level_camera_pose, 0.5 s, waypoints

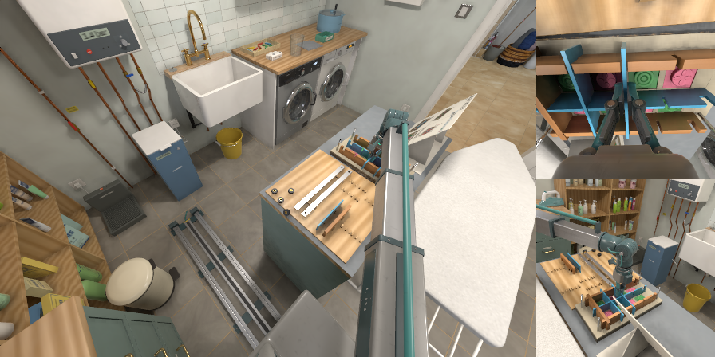R 517 703 680, 0 100 0, -66 0 75, 4. Base. Camera 1613, 0 79 62, 100 0 0
R629676420500600500434500575004 B500500500

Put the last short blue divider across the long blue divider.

R629675420500600500434500575020
